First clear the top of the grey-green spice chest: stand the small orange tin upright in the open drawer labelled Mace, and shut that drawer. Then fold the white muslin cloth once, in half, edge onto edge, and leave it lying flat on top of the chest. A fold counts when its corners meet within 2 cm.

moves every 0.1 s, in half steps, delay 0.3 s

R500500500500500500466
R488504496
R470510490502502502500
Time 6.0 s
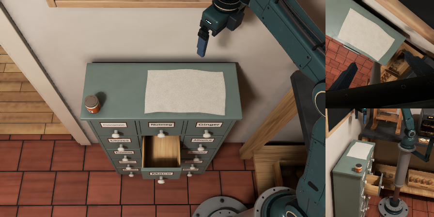C565 R539655374500600500570500571110

R444518482504506504500
R422524474506508504500
R408530470506506504500
R402532468506506506500
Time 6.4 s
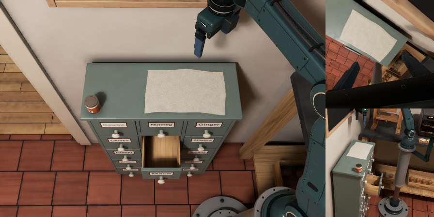C565 R535657372499600501571500570087

R400532468506508506500
R402530468506508506500
R402530468506508506500
R402530468506508506500
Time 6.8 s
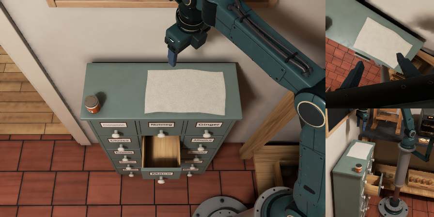C565 R516663366496600505575499566076

R402530468506508506500
R400530468506508506500
R402530468506508506500
R402532470506508506500
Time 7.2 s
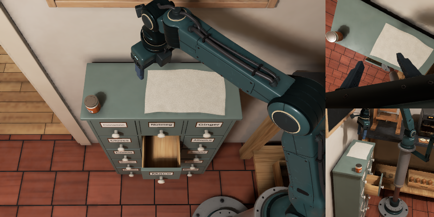C565 R498668361494599510578499562076

R404530470508508506500
R404530468508508506500
R404534470506508506500
R408540474506508506500
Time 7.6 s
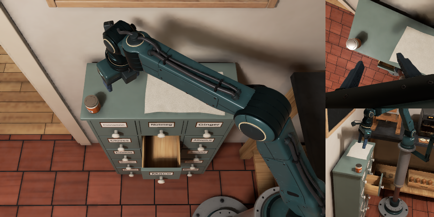C565 R476675354491599514582499557076

R432542484506506506500
R460542496504504504500
R484530504
R494516502
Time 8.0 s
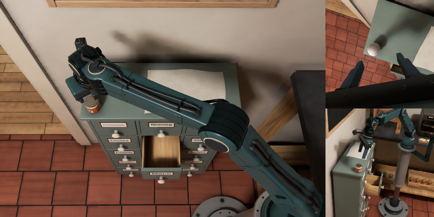C565 R455683348488597521586500552076

R498504502502500502500
R500500502
hold
hold
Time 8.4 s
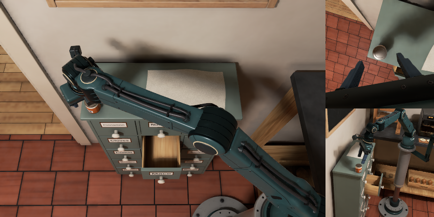C565 R451689348487597522586500550076

R500504500500500500490
R498520504
R496540508
R496554512
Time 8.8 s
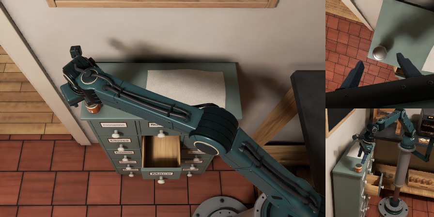C565 R451689349487596523586500550076

R494558512
R494550510
R496538508
R498520506
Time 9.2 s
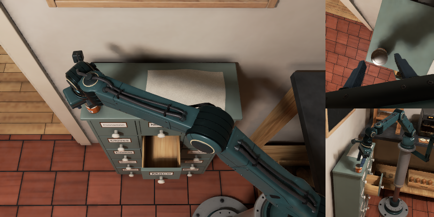C565 R450696350487596523586500550066

hold
hold
R500500500500500500460
R500500500500500500460
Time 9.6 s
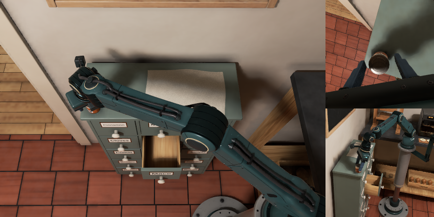C565 R450704352487596523586500550066

R500500500500500500460
R500500500500500500460
R500500498500500500490
R500500498500500500490
R500500500500500500490
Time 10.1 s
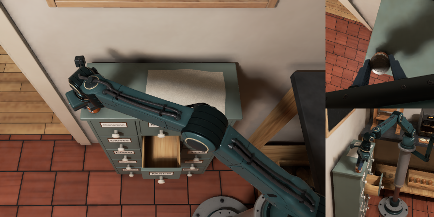C565 R450704352487596523586500550041

hold
hold
hold
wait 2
R502478494
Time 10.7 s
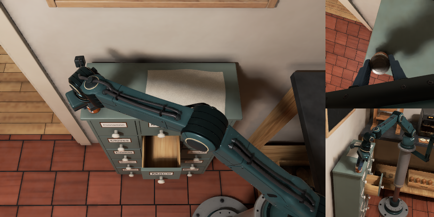C565 R450704352487596523586500550040

R508456486500502500500
R534446472500508500500
R564456460498512500500
R584476454500516500500
R592496454500518498500
R596508452500520498500
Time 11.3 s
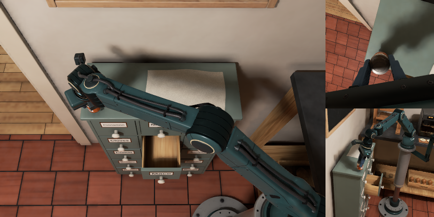C565 R453697349487596523588500548040

R600510452498520500500
R604516452498520500500
R602526456500522498500
R590550464500524498500
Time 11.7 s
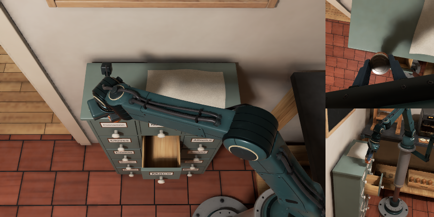C565 R471694339490596525593500537040

R580572474500524498500
R560592488498522500500
R544604498498522500500
R530610502500520500500
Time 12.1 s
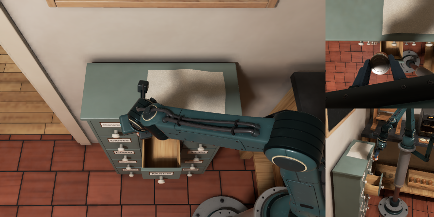C565 R489699330493596526597500524040

R524612504500516500500
R516612502500510500500
R508608502500506500500
R504590500
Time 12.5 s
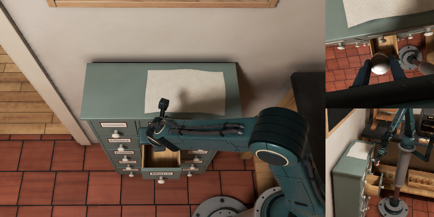C565 R502721328498597526600500506040

R502566500
R500536500
R498514500
hold
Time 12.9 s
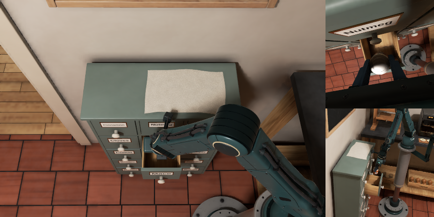C565 R504744328500597526600500500040

hold
hold
R500522500
R500548500
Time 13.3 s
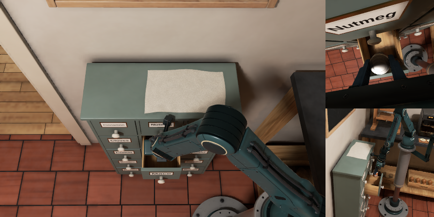C565 R504748328500597526600500500040

R500570502
R500580502
R500584504
R500580508
R500572514
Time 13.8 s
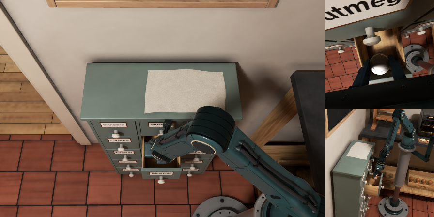C565 R504757329500597526600500501040

R500566516
R500560518
R500552518
R500538512
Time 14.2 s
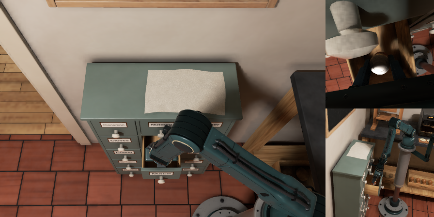C565 R504774330500597526600500501040

R500524506
R500516502
R500512500
R500508500
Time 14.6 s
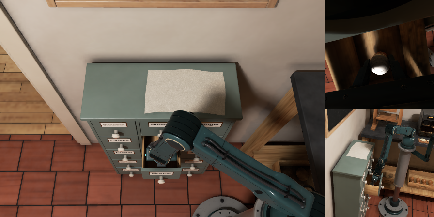C565 R504785334500597526600500500040

hold
hold
R500500500
hold
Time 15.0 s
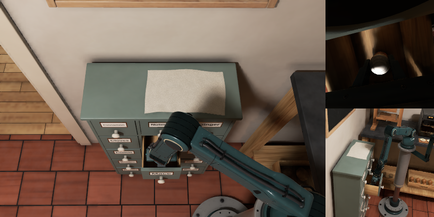C565 R504787334500597526600500500040

hold
hold
R500500500500500500520
hold
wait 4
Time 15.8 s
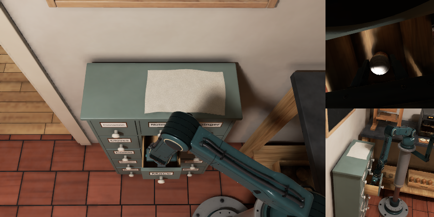C565 R504787334500597526600500501057

R500492498
R500474492
R498454486
R500440480
R500426478
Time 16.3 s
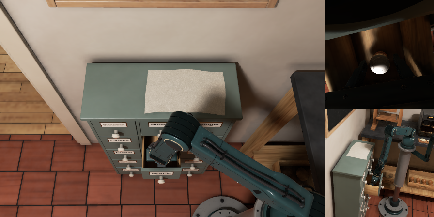C565 R504787334500597526600500501060

R500416478
R500410476
R502406468
R502414452
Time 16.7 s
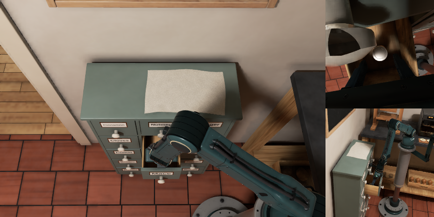C565 R504772329499597526600500501060

R502442426
R502484410
R502530416
R502570440
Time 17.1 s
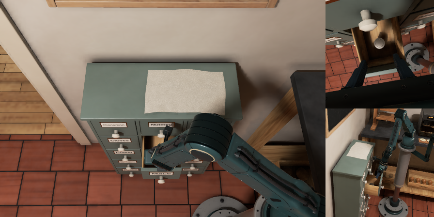C565 R504754321499597526600501501060

R502596472
R500600496
R498590506
R498568514
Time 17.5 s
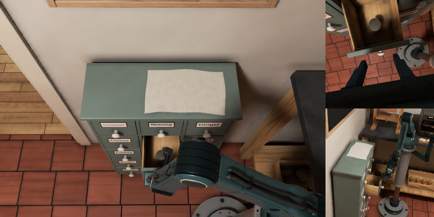C565 R504760307500596526600500500060

R500538524
R500514532502500500500
R498502534504500500500
R498500534510500500500
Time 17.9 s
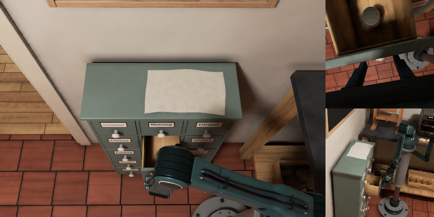C565 R504779308500597526600500500060

R500500536516500502500
R500500534520500502500
R500500534520500500500
R498500534520500500500
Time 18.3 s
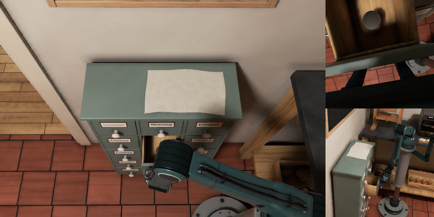C565 R504780315500595531600500500060

R498498534520500500500
R498498534520500500500
R500498534522500500500
R500500534520500500500
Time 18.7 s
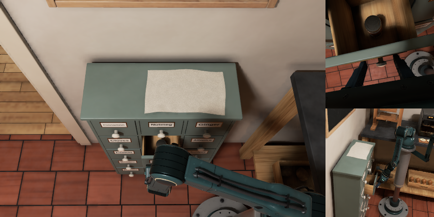C565 R504780322500590544600500500060

R500500534516500500500
R500500536512500500500
R500500538510500500500
R498500536508500500500
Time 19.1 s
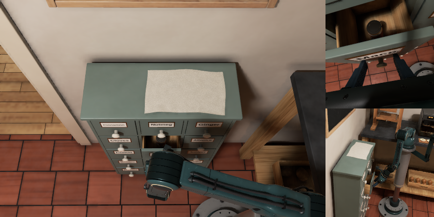C565 R504780328500584555600500500060

R500500532
R500500524
R500500516
R500500510
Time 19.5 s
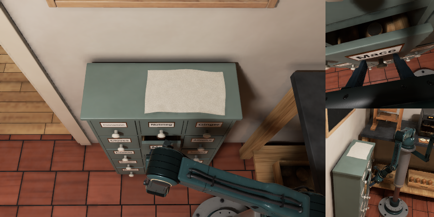C565 R504780335500579561600500500060

R500500508
R500500508
R500500506
R500500506
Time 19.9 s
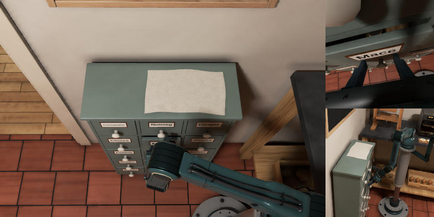C565 R504780339500579561600500500060

R500500506
R500500506
R500500506
R500500506
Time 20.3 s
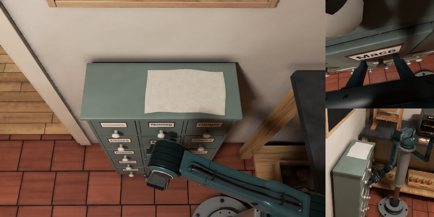C565 R504780341500579561600500500060

hold
R500500504
R500500506
R500500506
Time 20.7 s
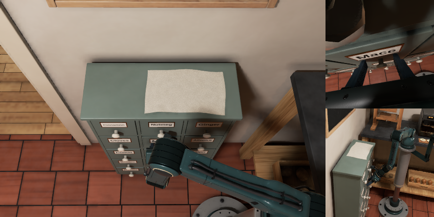C565 R504780342500579561600500500060

hold
hold
R500490484496500500500
R502474464490500500520
R504448450484500500500
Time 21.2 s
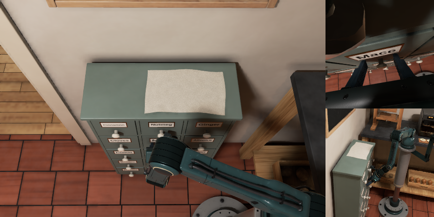C565 R504780342500579561600500500060

R508426450480500500500
R512406462478500500500
R514398478480500500500
R514394486482500500500
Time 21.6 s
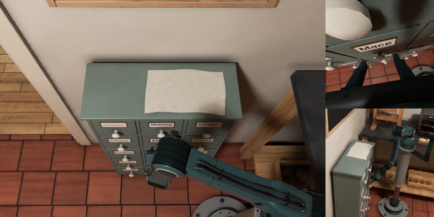C565 R504772335500584555600500501060

R514396486482500498500
R514394488482500498500
R514394490482500500500
R516394494482502500500
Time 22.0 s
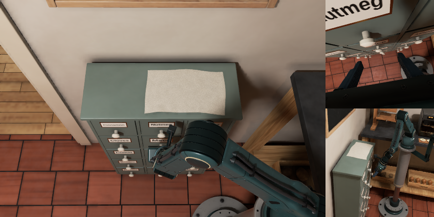C565 R507754330499590544600501501080

R518394498482502498500
R518396504482502498500
R518396510480502500500
R520402524480504500500
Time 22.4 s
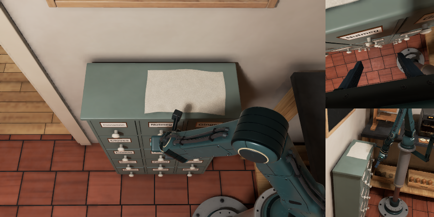C565 R510729328499595530600501500080

R522410540482502500500
R522432566482502498500
R522458586484500498500
R520482598488500500500
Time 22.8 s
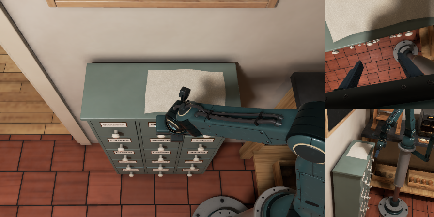C565 R514707331500599517600501498080

R518496602490500500500
R516508602492500500500
R516514596492498500500
R510526564494498500500
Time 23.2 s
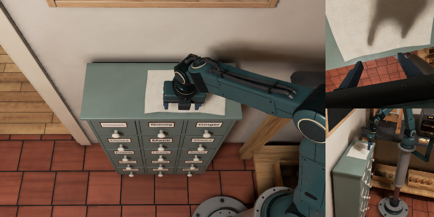C565 R519699349500600506600500498080

R504534532496500500500
R500526510498500500500
hold
hold
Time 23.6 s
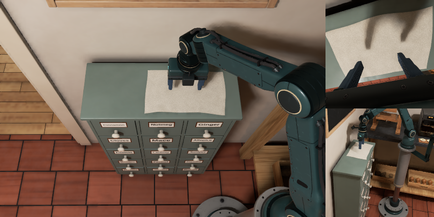C565 R522703365500600500600500499080

hold
R500512500
R500524500
R500528502
R500526502
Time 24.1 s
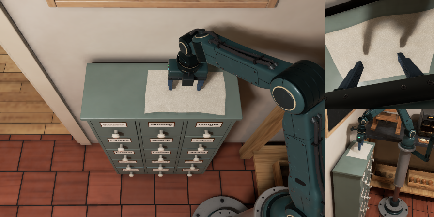C565 R522705366500600500600500499080

R500516500
hold
hold
hold
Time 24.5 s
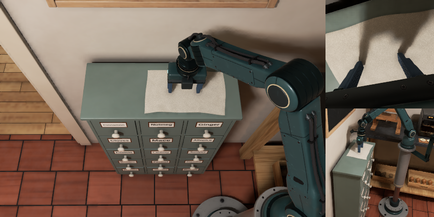C565 R522710366500600500600500499080

R500502500
R500504500
R500506500
R500506500
R500508500500500500490
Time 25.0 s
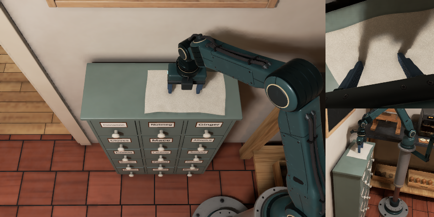C565 R522711366500600500600500499080

hold
R500506500
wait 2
R500506500500500500497
hold
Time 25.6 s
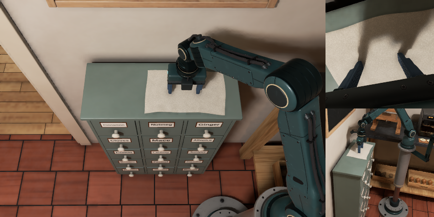C565 R522712366500600500600500499079

hold
R500504500500500500490
hold
R500506500
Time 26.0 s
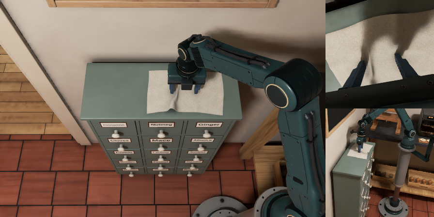C565 R522712366500600500600500499068

hold
R500506500500500500490
hold
hold
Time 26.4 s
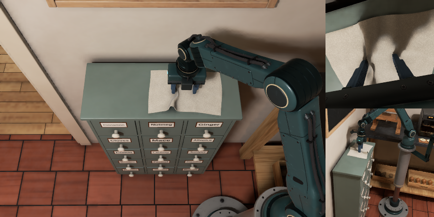C565 R522712366500600500600500499058

hold
hold
hold
hold
hold
hold
hold
hold
hold
hold
hold
hold
R500504500
hold
R500506500
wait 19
R500504500
hold
R500506500
hold
hold
hold
hold
hold
hold
hold
hold
hold
hold
R500504500500500500490
hold
R500506500
hold
hold
R500506498498500500497
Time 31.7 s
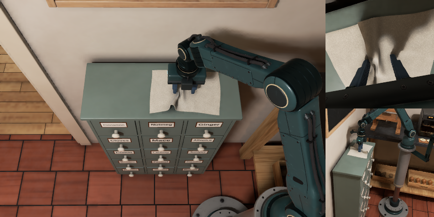C565 R522711366500600500600500499048

hold
R500506498500500500500
R500506498500500500490
hold
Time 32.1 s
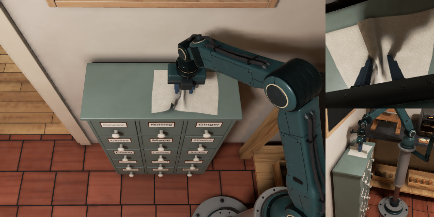C565 R522712366500600500600500499035

hold
hold
R500506500500500500490
hold
